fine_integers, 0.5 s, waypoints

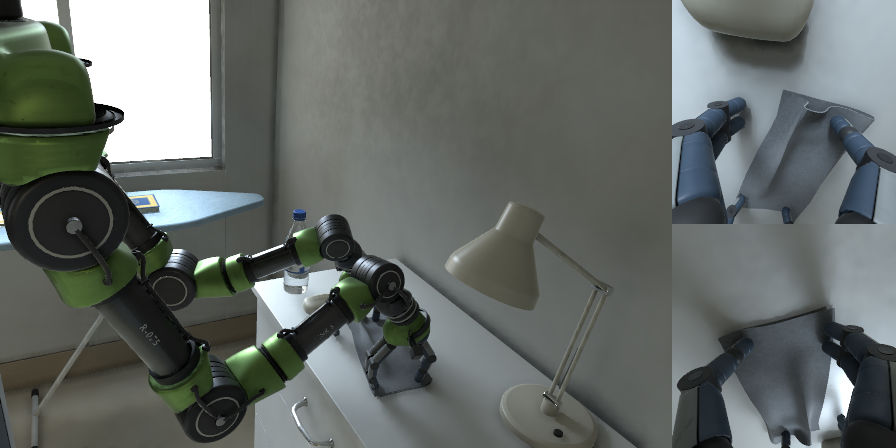R 626 -180 967, -1 1 -100, -97 26 1, 76, tips 0 -43 146, 12 51 146, -12 50 146. L 636 22 967, -1 0 -100, 100 3 -1, 94, tips 0 61 144, 12 -49 147, -12 -51 146. Camera 90 -843 1633, 45 81 -39, 89 -45 8
62574,-18042,96734,19126,-24906,-135,7609,0,-4285,14560,1152,5066,14566,-1151,5002,14562,63603,2169,96678,-21796,-22533,42,9371,0,6073,14366,1151,-4895,14681,-1151,-5119,14626

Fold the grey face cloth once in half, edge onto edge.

63061,-18167,96506,19124,-24894,-145,5722,0,-3426,14460,1151,4012,14644,-1151,3957,14644,64161,2184,96473,-21783,-22530,57,8714,0,5399,14505,1151,-4974,14673,-1152,-5054,14631
